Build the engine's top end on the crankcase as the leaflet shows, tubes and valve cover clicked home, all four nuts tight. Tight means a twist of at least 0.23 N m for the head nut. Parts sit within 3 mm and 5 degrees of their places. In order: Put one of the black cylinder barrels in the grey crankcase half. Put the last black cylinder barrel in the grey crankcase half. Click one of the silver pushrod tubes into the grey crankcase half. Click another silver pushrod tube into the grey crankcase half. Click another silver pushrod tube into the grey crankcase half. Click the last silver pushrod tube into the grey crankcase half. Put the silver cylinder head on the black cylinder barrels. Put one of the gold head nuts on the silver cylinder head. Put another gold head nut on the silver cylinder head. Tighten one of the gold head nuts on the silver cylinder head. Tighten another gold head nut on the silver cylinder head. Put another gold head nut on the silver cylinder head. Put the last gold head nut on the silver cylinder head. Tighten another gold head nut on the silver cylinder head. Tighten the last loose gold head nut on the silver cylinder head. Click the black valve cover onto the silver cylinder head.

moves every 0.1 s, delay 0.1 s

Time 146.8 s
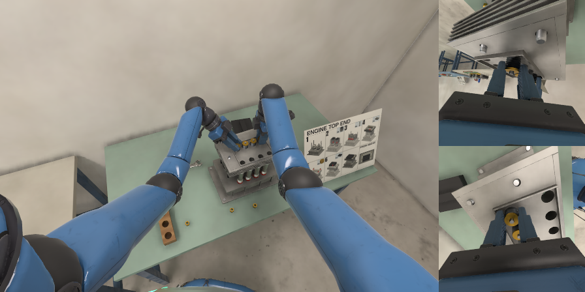C552 R543670390500600499518499402026e548616309 L517668380567571479529501596025e461631313

R498497491 L497499495
R498499493 L498500497
R499499494 L498500498
R499499495 L498502499
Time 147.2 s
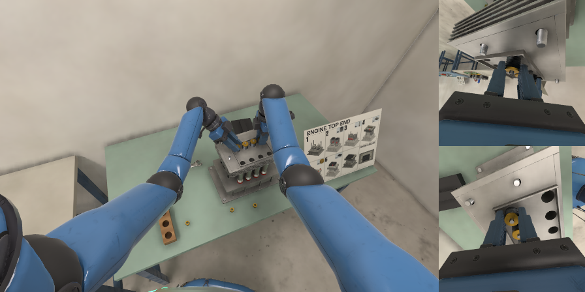C552 R543672391498600499519499402026e549615311 L518669381567571478529502596025e461630315

R498499496 L498503500
R498500497 L498504500
hold
hold
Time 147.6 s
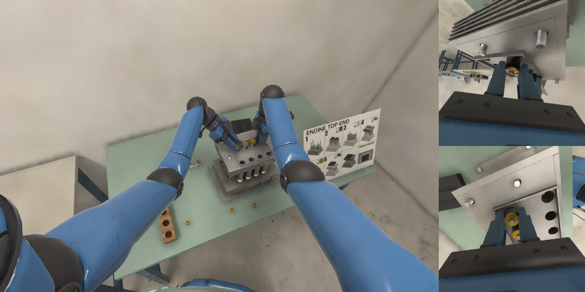C552 R543672393499600499519499402026e549613313 L518669382567571478529502596025e462629318

R499505496499501500514 L500508500500500500514
R499505496499501500512 L500508500500500500512
hold
L500508500500500501500
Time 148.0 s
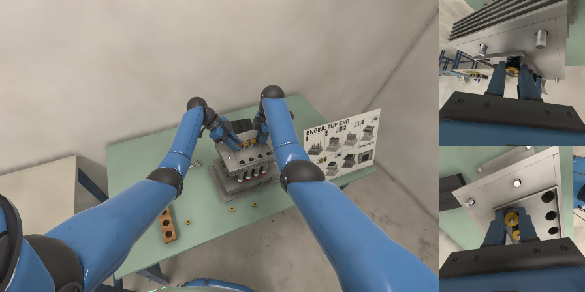C552 R543672393498600499518499402031e549613314 L518669383568570478529502596025e462629319

R501504500
hold
hold
hold
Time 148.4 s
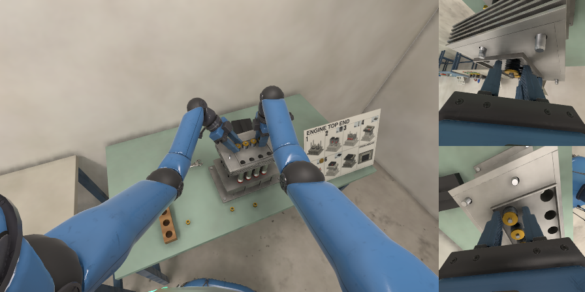C552 R543673393499600499518499402038e549614314 L518670383567571478529501596036e462629318

R501491500 L500492500
R501479498499502500495 L499480500499499501504
R500477488500506500500 L495475498499496503500
R499484475500512499500 L488476494499492505500
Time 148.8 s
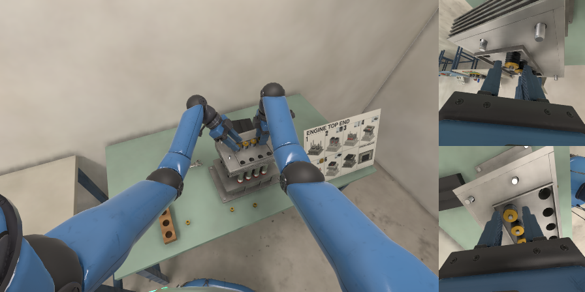C552 R543667391498600498515499401038e549616310 L518664382567571479528502596037e462630316

R497496462501518499504 L478481490498485507500
R496506453502523500514 L469489487498478510500
R495513450505525501500 L465493486498474511500
R496514451508525502500 L465493486498473510500
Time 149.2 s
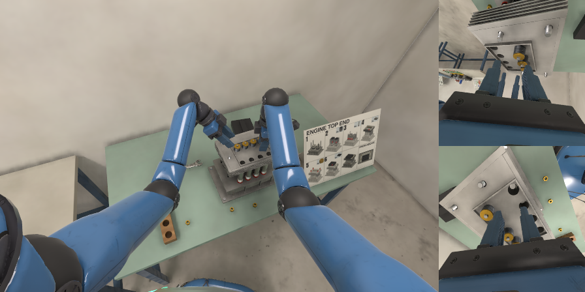C552 R542666375499600503486502401032e549635294 L507657379561579495501506600040e458639306

R498516452507526503500 L465494487498473508500
R498519454503526503486 L466494487499473507500
R498526460497522502500 L466493487500473506500
R499532467493516501500 L465493488501472505500
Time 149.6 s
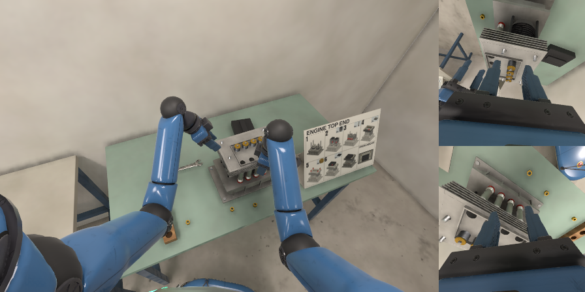C552 R541672356498599512454510412046e550646277 L494655373550585514464506593040e455645297

R499536477491509500500 L464493489502472503500
R499537486492503499500 L464492489503472502500
R500537493495500499500 L464492488504472502500
R500537497 L465492488505472501500
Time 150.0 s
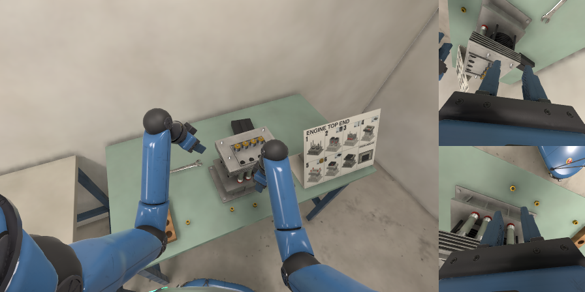C552 R541690345499600500440500420033e550650268 L477650367533586538425500566040e451651282

R500537499 L466491488506472499500
R500536500 L466490486507473498500
R500535500500500500500 L466491486508474497500
R500533500 L468492488508476497500
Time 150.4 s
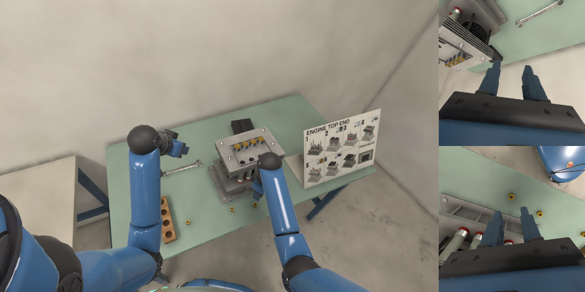C552 R540706345500600499441499420033e550651266 L461646361515581557404497529040e449655269

R499527500 L474493491507482497500
R499522500 L482495493505488498500
R500517500 L491497497503493499500
R501513500
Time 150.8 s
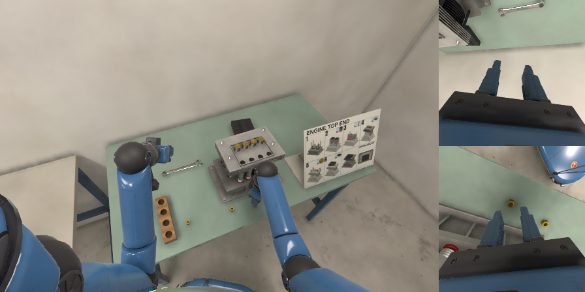C552 R540717345500600499441499420033e551651267 L452644358504575566400500506040e449656262

R501507500 L500500500
hold
hold
hold
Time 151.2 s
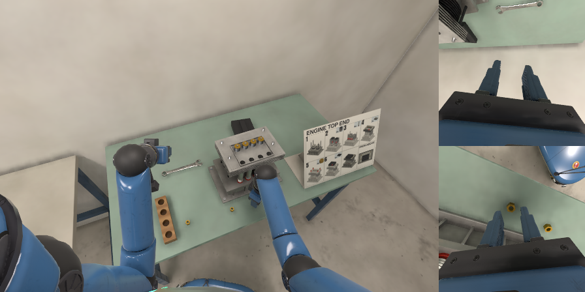C552 R540721345500600499441499420033e550651267 L451644357502574567400500503040e448656261

hold
R500500500
R500501502
R501502503
R501502503
hold
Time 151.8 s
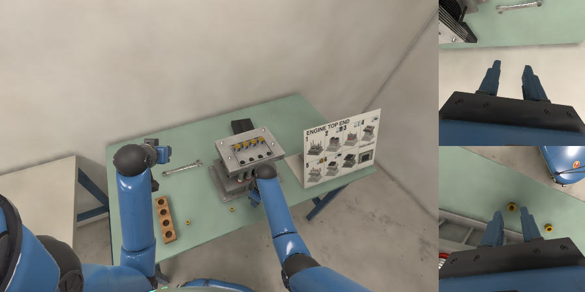C552 R541721345500600499441499420033e550650268 L451644357502575567400500503040e448656261

hold
R500507500501497500500
R500515500501495500500
R499517500500496500500
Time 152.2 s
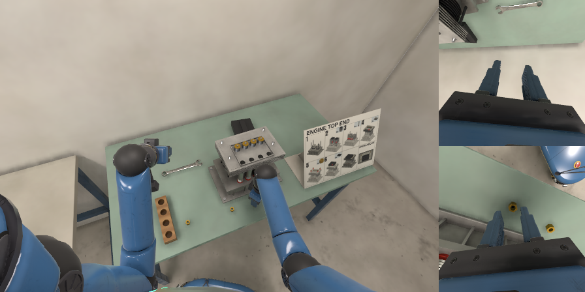C552 R541724346500600500443499418033e550650268 L451644357502575567400500503040e448656262

R499515500
R500512500
R500509500
R500505500
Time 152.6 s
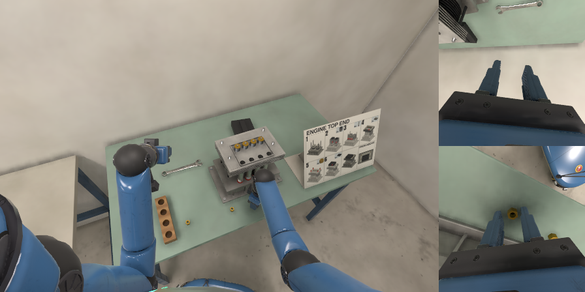C552 R541730346500600499445499416033e550649270 L451644357502575567400500503040e448656261

hold
hold
R500499500501500500468
hold
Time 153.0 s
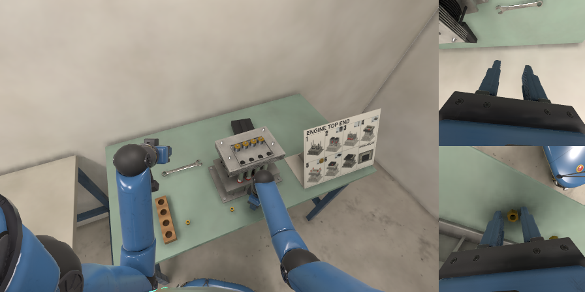C552 R541731346500600499445499417033e550649270 L451644357502575567400500503040e448656262

R500500500500500500500
hold
hold
hold
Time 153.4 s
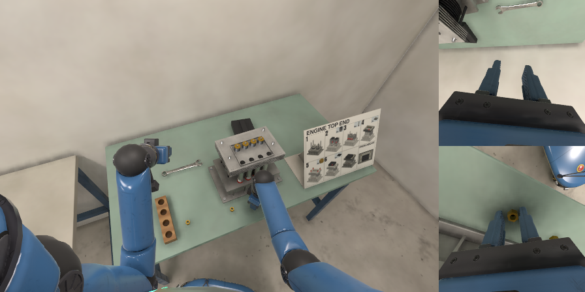C552 R541731346500600500445500417017e550649270 L451644357502575567400500503040e448656262

hold
hold
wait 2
R500495499
R500489499
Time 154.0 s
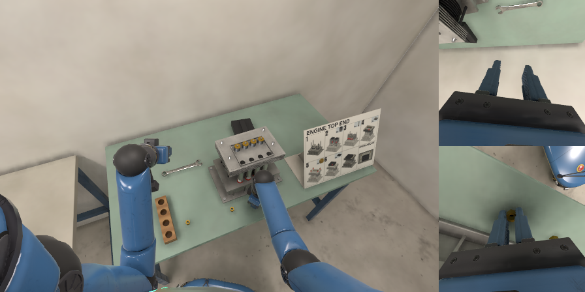C552 R541731346500600500445500417016e550649270 L451644357502575567400500503040e448656262

R500485500
R500482500
R500482500
R500486500
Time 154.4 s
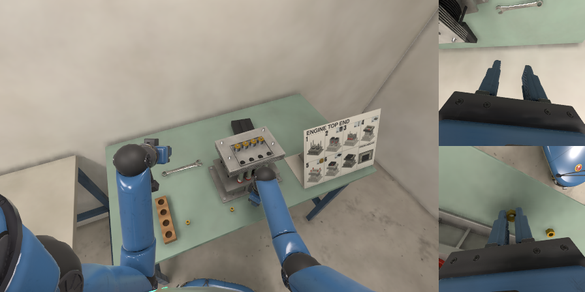C552 R541723346500600500445500417016e550650268 L451644357502575567400500503040e448656262

R500492499
hold
hold
hold
L502512495496496497492
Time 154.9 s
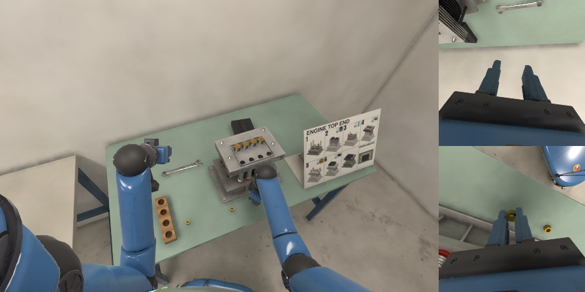C552 R541721346500600500445500417016e550650267 L451644357502575567400500503040e448656262

L505526489492492494500
L508537483489489492500
L509544479487486490500
L509549477485484490500
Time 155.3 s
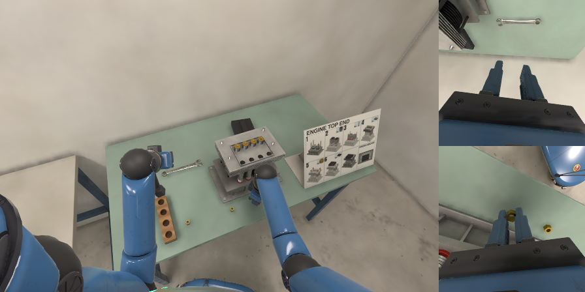C552 R541721346500600500445500417016e550650267 L454656352502582557401509489032e448656254

L509549476485484491500
L509549477485483492500
L510549478485483493500
L510548478485482494500
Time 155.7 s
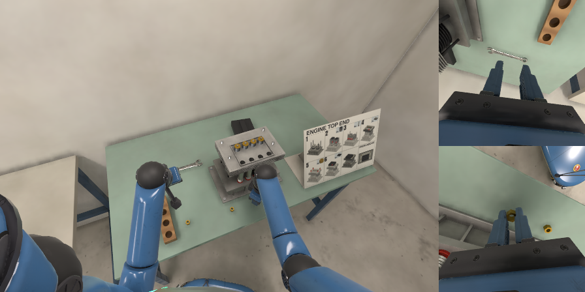C552 R541721346500600500445500417016e550650267 L458678342501593537409517461032e447656248

L510547478485482495500
L510547477485482496500
L509547477485481496500
L508544478486482498500
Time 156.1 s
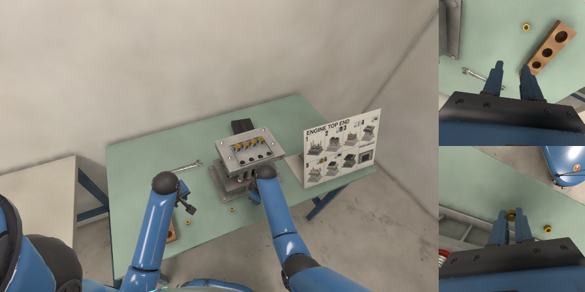C552 R541721346500600500445500417016e550650267 L462700332501599515425510434032e447656247

L507539481488484499500
L504531489493491499500
L502523496
L500517499500500500500
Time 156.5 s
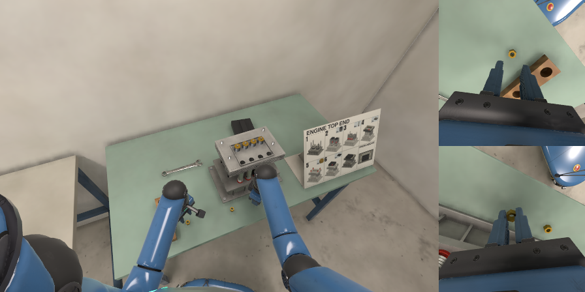C552 R541721346500600500445500417016e550650267 L465715326501600501439501421032e447656248

L500513499500500500500
L500507500
hold
hold
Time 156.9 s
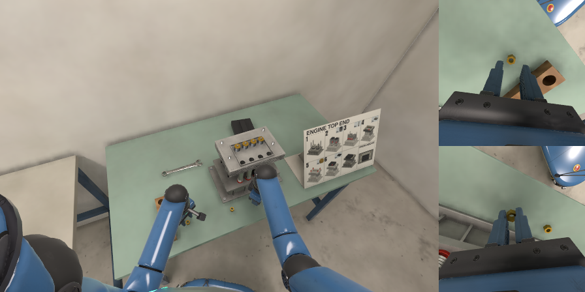C552 R541721346500600500445500417016e550650267 L465721326501600500439501421032e447656248

hold
L501508500500502500500
L501517500500504501500
L501519500500503501500
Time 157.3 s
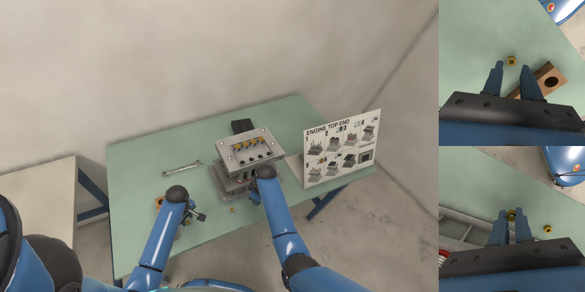C552 R541721346500600500445500417016e550650267 L465724326500600500437500423032e447656249

L501517500500502500500
L500513500
L500509500
L500505500
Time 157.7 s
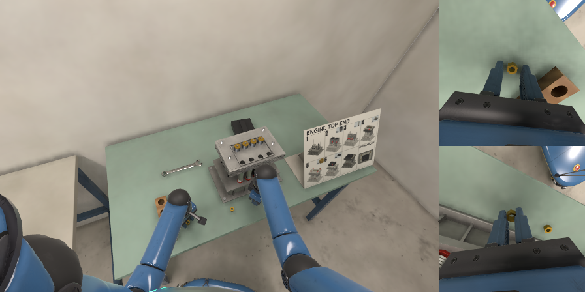C552 R541721346500600500445500417016e550650267 L465731326500600500435500424032e447656250

hold
hold
L500500499500500500468
hold
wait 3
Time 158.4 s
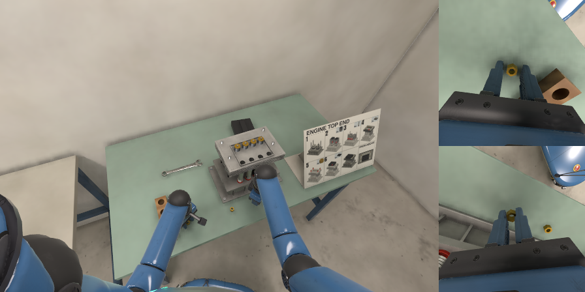C552 R541721346500600500445500417016e550650267 L465731326500600500435500424019e447656250

hold
hold
hold
L500494500
L500489500
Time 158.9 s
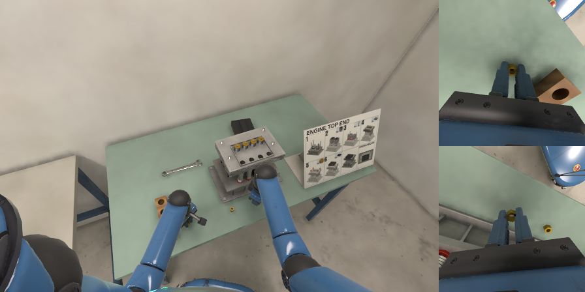C552 R541721346500600500445500417016e550650267 L465730326500600500435500424016e447656249

L500485500
L501482500
L500483500
L500486500
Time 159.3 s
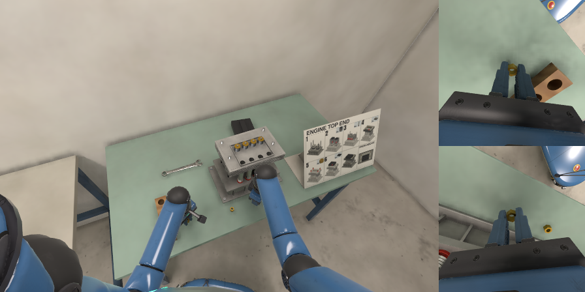C552 R541721346500600500445500417016e550650267 L465723326500600500435500424016e447656248

L500492500
hold
L500499500
hold
R499498500 L501498502500499500500
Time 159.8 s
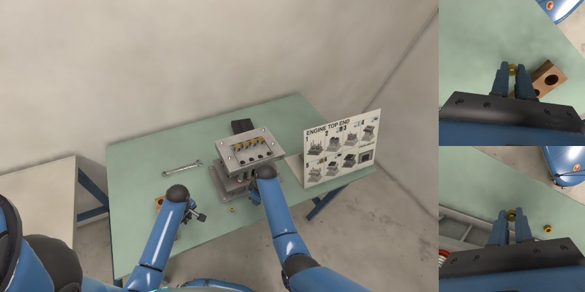C552 R541721346500600500445500417016e550650267 L465721326500600500435500424016e447656248

R499488500 L505492509500495500500
R500475501 L510484517500490500500
R500463500 L515477526500485500500
R500455500 L518472532500481500500
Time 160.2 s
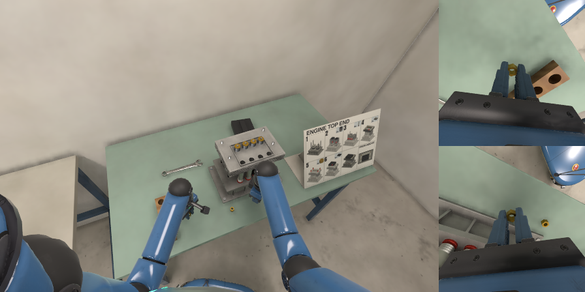C552 R540711346500600500445500417016e551651267 L470715333500600500447500415016e449656256

R500450501 L520469534500480500500
R500449502499498500500 L520468534500480500500
R501454503500490500500 L519468535500479500500
R502460505502480500500 L519467535500479500500
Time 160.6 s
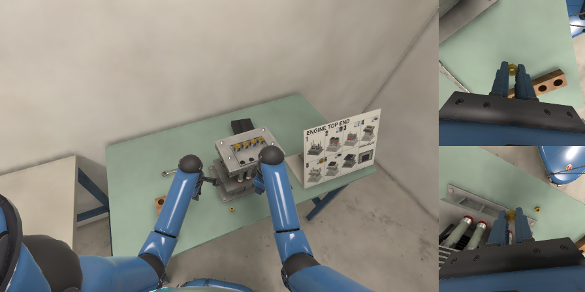C552 R540690346500600501451500413016e550650269 L478701349500600500476500403016e454654273

R503468508505472499500 L519467534500479500500
R504475510507467499500 L519467534500480500500
R505479514506465498500 L519467535500480500500
R507480520505465497500 L519468535500479499500
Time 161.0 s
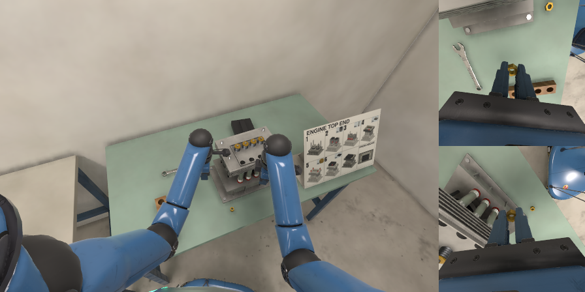C552 R542679350499600508489508401016e550649271 L485688362500600500504500400016e459649286

R509481528503465496500 L520468535500479499500
R512482535501466496500 L520468535501480500500
R514483540498468496500 L520468535501480500500
R515484541495470497500 L520468535500479500500
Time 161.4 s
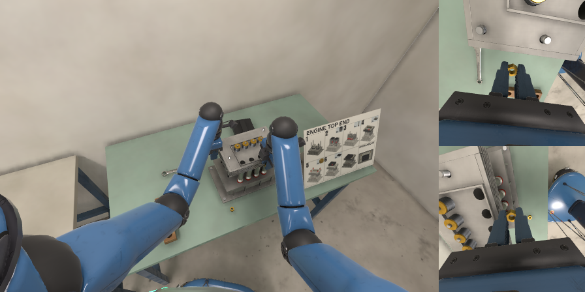C552 R547670366499600509547509412016e552641286 L495672380500600500539500408016e468636307

R517484542493471497500 L518469533500480500500
R517485543493472498500 L516474529500482500500
R516486541496475499500 L510491518501489500500
R513490535500478500500 L504508507501496500500
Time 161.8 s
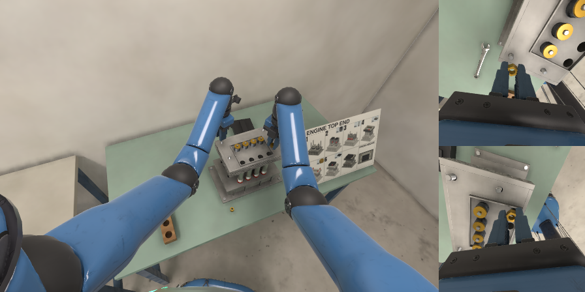C552 R554664385500600499579499438016e554622307 L502663392500600500561500421016e473623319

R508501521501486500500 L500514501
R502512507 L500512499
R500515500 L500507498
R500513499
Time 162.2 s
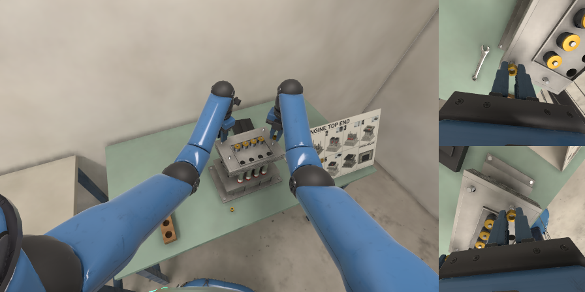C552 R557667391500600499586499449016e555617311 L502668392500600500561500421016e474624319

R500508500
hold
hold
hold
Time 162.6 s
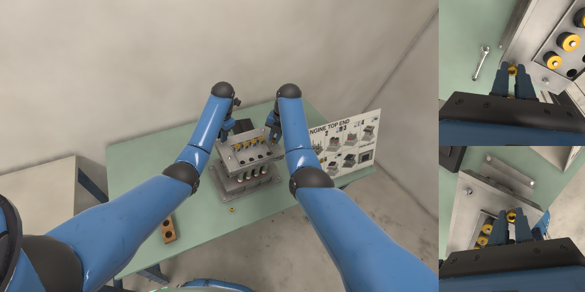C552 R556669391500600500586500448016e555617311 L502668392500600500561500421016e473624318

R499501499 L499502500
R499503499 L498504500
R500505499 L499504500
R500506500 L500504500
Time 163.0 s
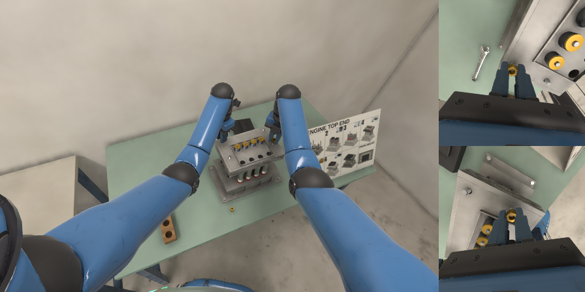C552 R556670391500600500586500448016e555617311 L502669393500600500561500421016e473624319

R500507500 L500505500
R500506500 L500505500
R500504500 L500508499
R500502500 L500510499
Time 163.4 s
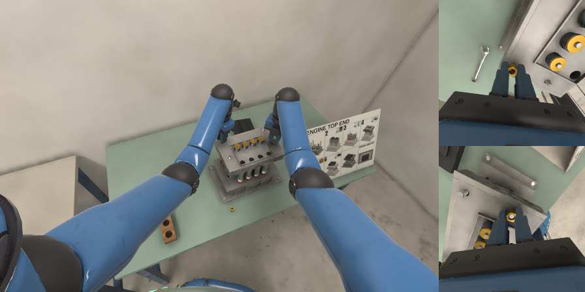C552 R556673392500600500586500448016e555617311 L502670393500600500561500421016e473624319

L500511499
hold
hold
L500505499
L500500499
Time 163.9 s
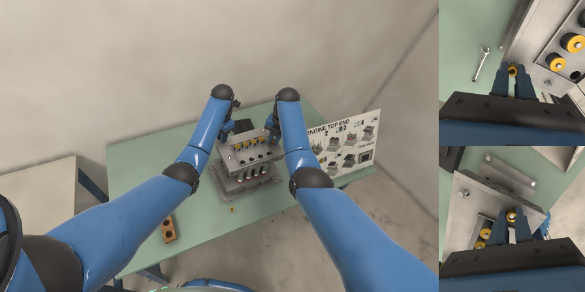C552 R557673392500600500586500448016e555617311 L502670393500600501561501421016e473624319

L500495499
L500491500
hold
L500501500
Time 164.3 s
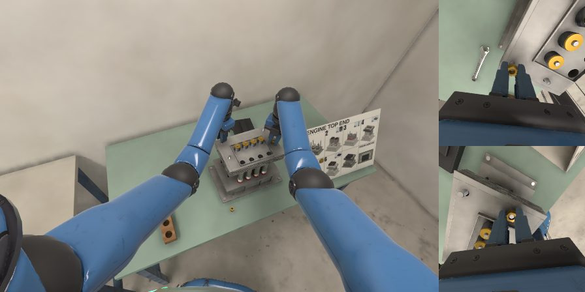C552 R556673391500600500586500448016e555617311 L502668393500600500561500421016e473624319

hold
hold
hold
L501502501500500499500
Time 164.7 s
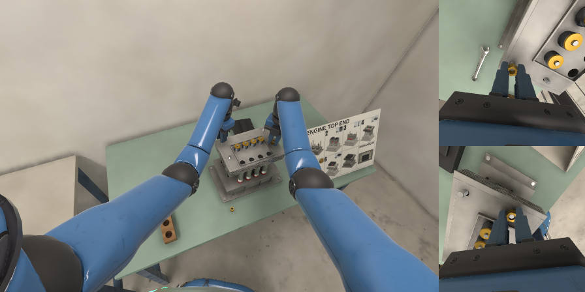C552 R556673391500600500586500448016e555617311 L502669393500600500561500421016e473624319

L501505501
L500506500
L500506500
L500507501
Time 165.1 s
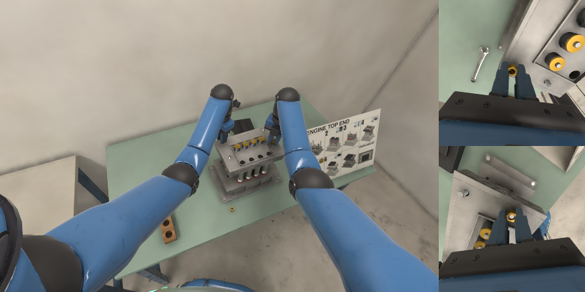C552 R556673391500600500586500448016e555617311 L502670393501600500561500421016e473624319

L500509501
L500506501
L500502502
hold
hold
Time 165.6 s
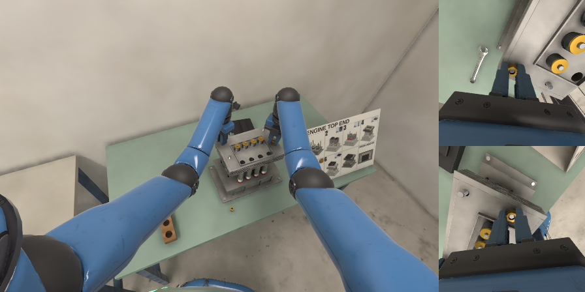C552 R556673391500600500586500448016e555617311 L502673393500600500561499421016e473625319

R500502500500521500500 L500502502501521500500
R500502500500543500500 L500502502501543500500
R499502500500551500500 L500502502500551500500
R499502500500552500500 L500502502500552500500
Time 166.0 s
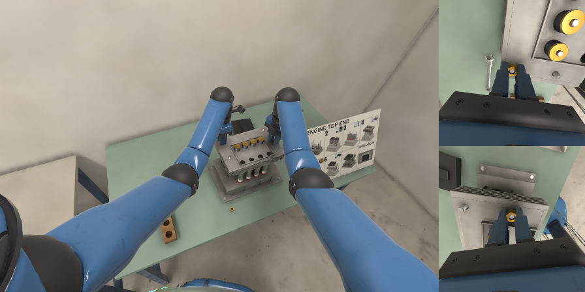C552 R557673391500600500549500413016e555617311 L502673393500600500515500401016e473625319

R499502500500552500500 L501502502500552500500
R499502500500552500500 L501502502500552500500
R499502500500552500500 L501501502500552500500
R499502500499552501500 L501501502500552500500
